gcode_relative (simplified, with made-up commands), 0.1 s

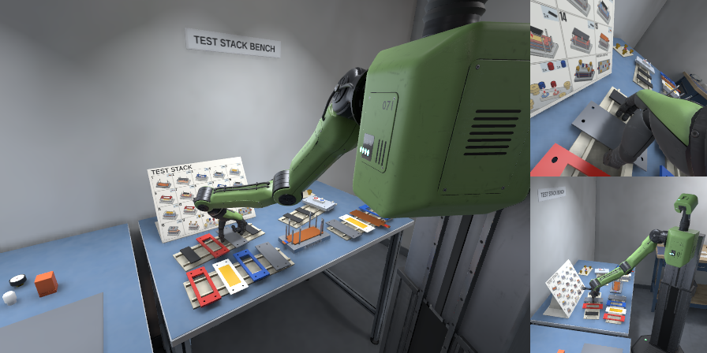R 376 -504 24, -1 0 -100, -81 -59 1, 68, tips 15 5 124, 24 89 125, 6 88 125, -10 40 66. Base. Camera 328 341 559, -9 -94 -32, -100 10 1

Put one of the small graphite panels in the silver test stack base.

G91 G1 X0.1 Y-0.2 Z-0.3 A0.0 B0.0 C0.0 S48.2
M100 (thumb) 0.0 4.0 0.0
M100 (index) 0.0 -3.0 0.0
M100 (middle) 0.0 -4.0 0.0
